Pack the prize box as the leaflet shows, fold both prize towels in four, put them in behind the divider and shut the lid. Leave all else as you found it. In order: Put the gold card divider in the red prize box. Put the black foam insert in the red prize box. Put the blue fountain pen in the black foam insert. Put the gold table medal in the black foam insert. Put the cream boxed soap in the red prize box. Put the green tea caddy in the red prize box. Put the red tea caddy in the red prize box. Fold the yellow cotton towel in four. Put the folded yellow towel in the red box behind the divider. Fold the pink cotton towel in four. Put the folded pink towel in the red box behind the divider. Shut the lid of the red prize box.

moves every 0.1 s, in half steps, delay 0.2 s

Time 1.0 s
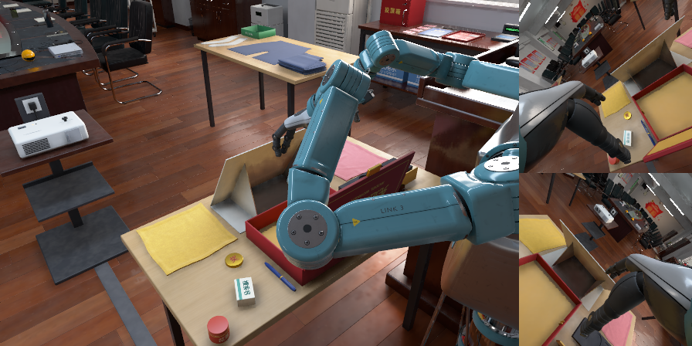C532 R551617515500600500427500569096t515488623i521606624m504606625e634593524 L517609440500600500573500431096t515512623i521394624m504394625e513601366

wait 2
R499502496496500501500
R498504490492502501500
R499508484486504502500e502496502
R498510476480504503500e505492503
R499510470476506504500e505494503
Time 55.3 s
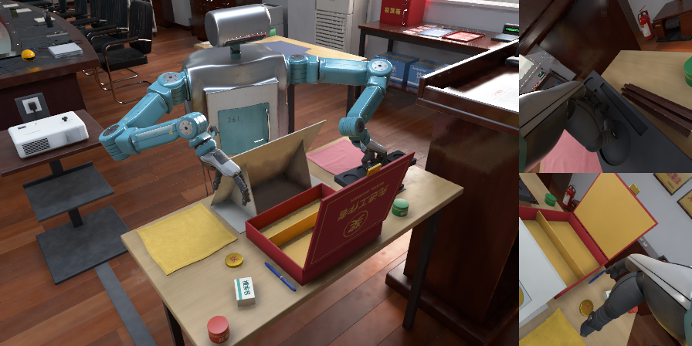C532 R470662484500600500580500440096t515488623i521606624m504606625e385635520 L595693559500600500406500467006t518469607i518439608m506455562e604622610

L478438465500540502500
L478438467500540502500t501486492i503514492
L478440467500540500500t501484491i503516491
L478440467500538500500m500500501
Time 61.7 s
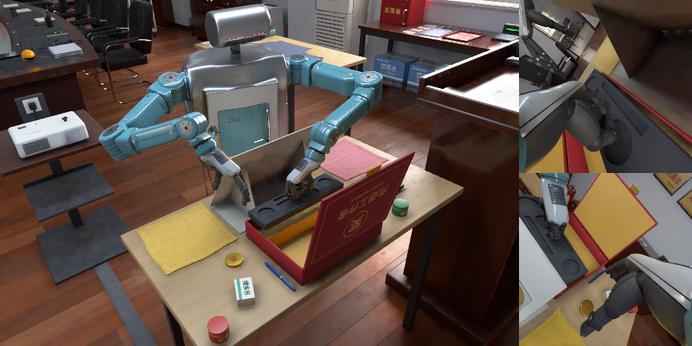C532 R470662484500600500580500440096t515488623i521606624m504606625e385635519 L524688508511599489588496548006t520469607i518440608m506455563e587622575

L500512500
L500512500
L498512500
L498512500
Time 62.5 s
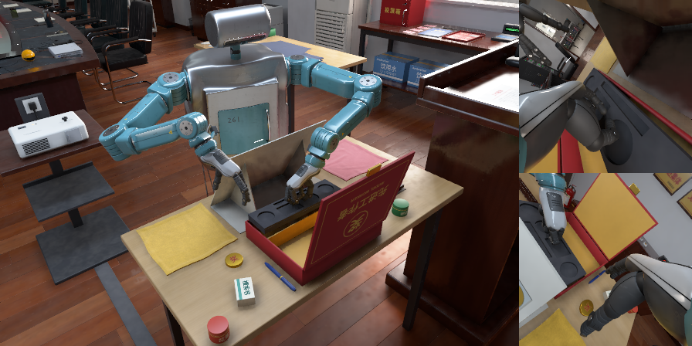C532 R470662484500600500580500440096t515488623i521606624m504606625e385635519 L523693508510599489588496548006t520469607i518440608m506455563e586625574

L496508501498500502500
L498510502497500505500i502509496
L499514504t499491495i502510494
L499518506498500502500t499489494i503512493e500504502
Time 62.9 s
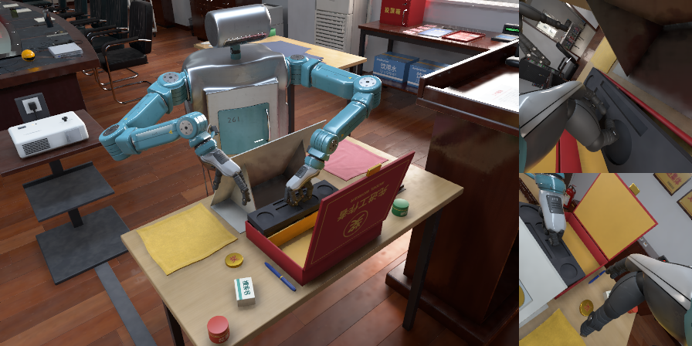C532 R470662484500600500580500440096t515488623i521606624m504606625e385635519 L523693508509599488587498549006t520469607i518440608m506455563e586626575

L499524506t499487493i503514492
L500500498t500485493i503516491
Lt499484492
hold
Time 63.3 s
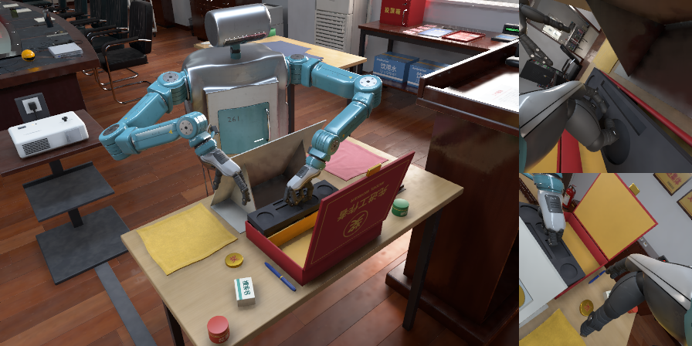C532 R470662484500600500580500440096t515488623i521606624m504606625e385635520 L523694508507599487587500549006t520468606i521439608m506455563e587626575

hold
L500500498500500498500
hold
L500496500t500483490
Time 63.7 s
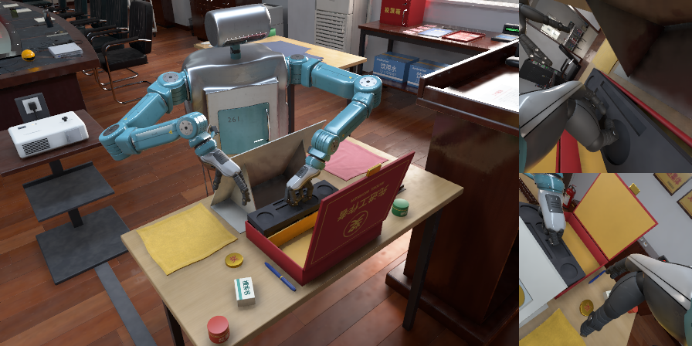C532 R470662484500600500580500440096t515488623i521606624m504606625e385635520 L523694508508599487587499549006t519468607i518440608m506455563e586625575

L500482500
L500470500498498498500t500485491i503515491
L500468502495494493500t500483490i503517490
L501478504496492489500t500486492i502514491
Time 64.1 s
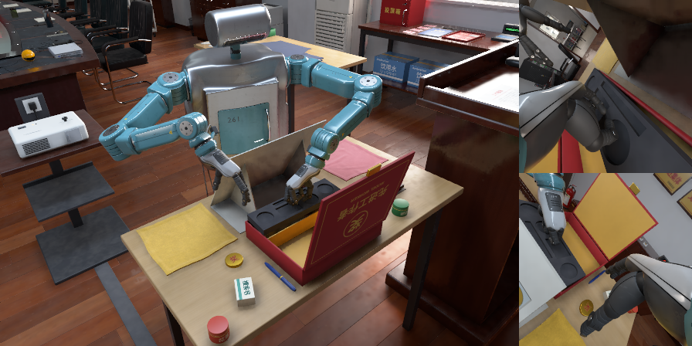C532 R470662484500600500580500440096t515488623i521606624m504606625e385635520 L523690508509599486587499549006t519468607i519439608m506455563e587624575

Lt500491495i499510494m500500499
Lt501494496i500508495
L500500500500500500500
hold
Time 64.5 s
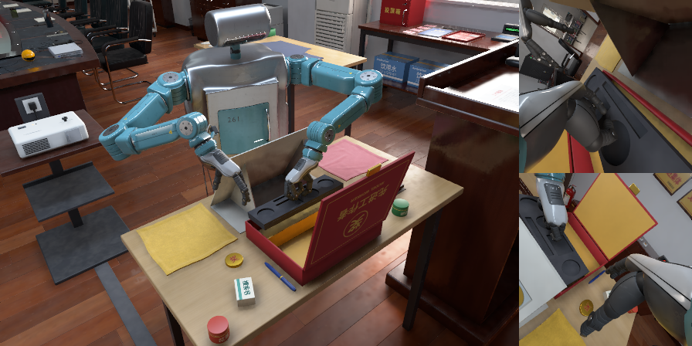C532 R470662484500600500580500440096t515488623i521606624m504606625e385635520 L523688508515598485585495552006t518468607i518439608m506455562e587621575

hold
L500500500505498503500
L500500500509494507500
L500500500512494508500
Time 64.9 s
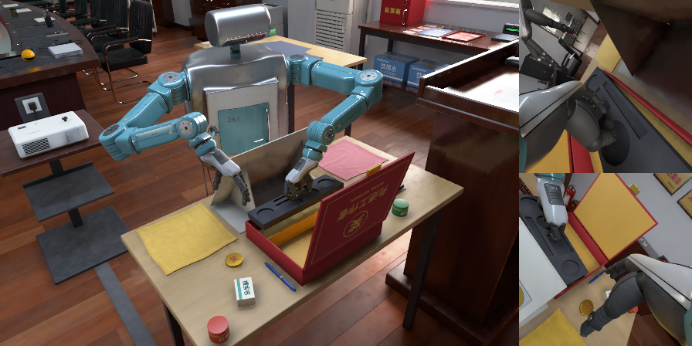C532 R470662484500600500580500440096t515488623i521606624m504606625e385635520 L523687508514598486585495553006t518468607i518439608m506455562e587621575

L500500498510494508500
L500500498507496505500
hold
hold
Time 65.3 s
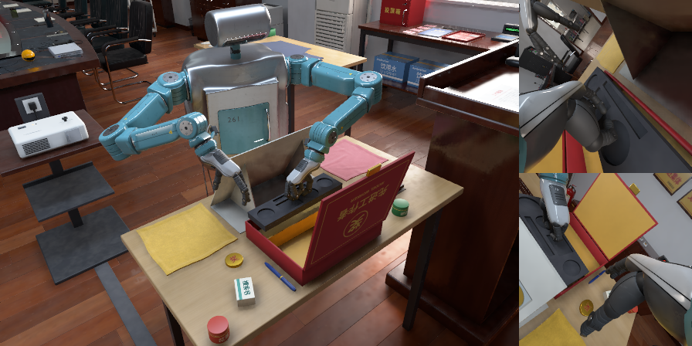C532 R470662484500600500580500440096t515488623i521606624m504606625e385635520 L523688508509599494583496556006t518468607i518439608m506455562e586622575

hold
L500500502498498500500
L498500502498496502500
L498504500500496502500
L500508500
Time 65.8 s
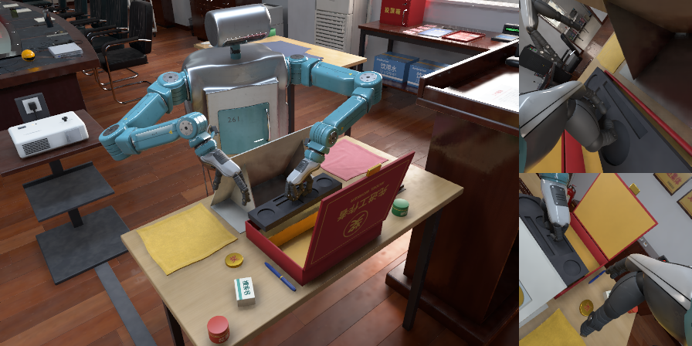C532 R470662484500600500580500440096t515488623i521606624m504606625e385635520 L523688508509599493582496557006t518468607i518439608m506455562e587622575

L500512500
L502512500
L500512500t500493495i501509495m500500501
L500512500t500491494i502511494
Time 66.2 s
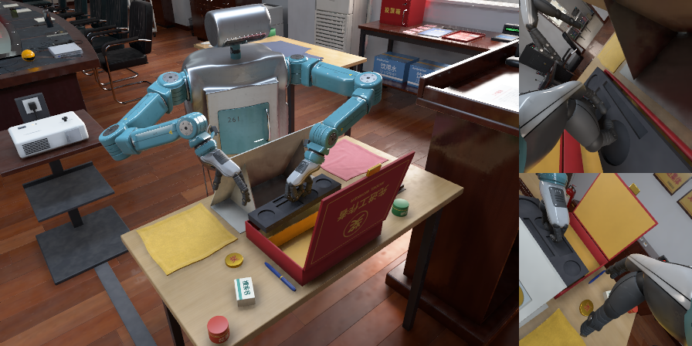C532 R470662484500600500580500440096t515488623i521606624m504606625e385635520 L523689508509599494581497558006t518468607i518439608m506455562e586623575

L500512500t500492495i502510495
L498510500t500494496i502508496
L496510499
L493510497
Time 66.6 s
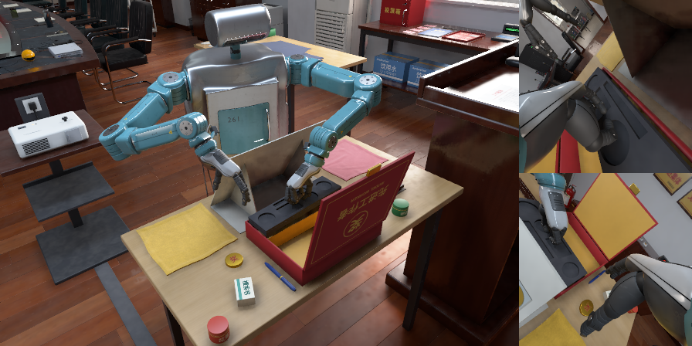C532 R470662484500600500580500440096t515488623i521606624m504606625e385635520 L523692508509599494581497558006t518468606i519439608m506455563e586624575

L495508497498500500500
L496506499
L496506501496500503500t500491495i501510495
L496508503497500505500t500490494i501511494
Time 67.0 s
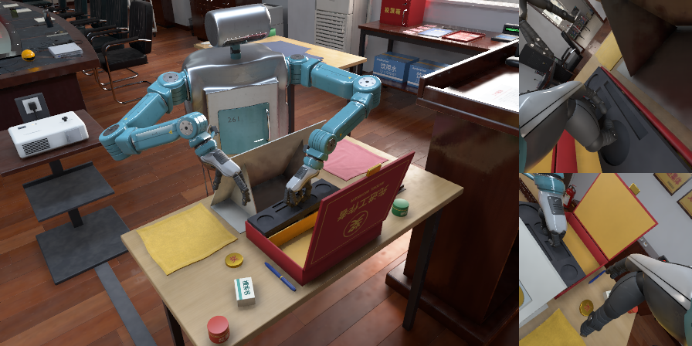C532 R470662484500600500580500440096t515488623i521606624m504606625e385635520 L522694508509599493581497558006t518468607i519439608m506455563e586626574

L498510502t500488493i501513493
L498510502t501486492i502514492
L500510500t502484491i504516490
L500512500t502483490i504517490
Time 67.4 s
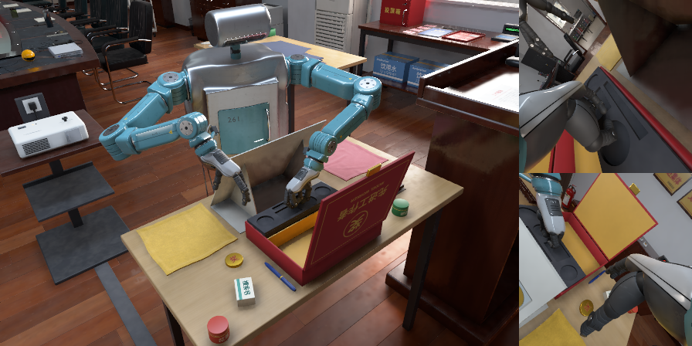C532 R470662484500600500580500440096t515488623i521606624m504606625e385635520 L522696508507599492581500558006t517468607i518439608m506455563e586627575

L500512498t501485491i503515491
L500508498t501489493i503511494m500500499
Lt500493495i501507496
L498502500t499491494i499509495
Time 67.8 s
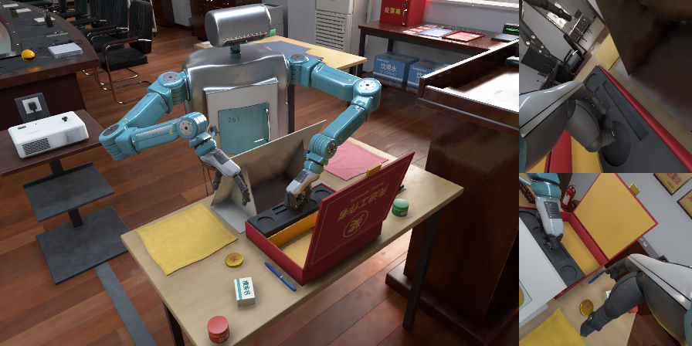C532 R470662484500600500580500440096t515488623i521606624m504606625e385635520 L522698508506599492581500558006t519468607i520440608m506455563e586629575

Lt500489493i500510494
Lt500487492i501512493m500500501
Lt501486491i502514492
Lt502484490i503516491
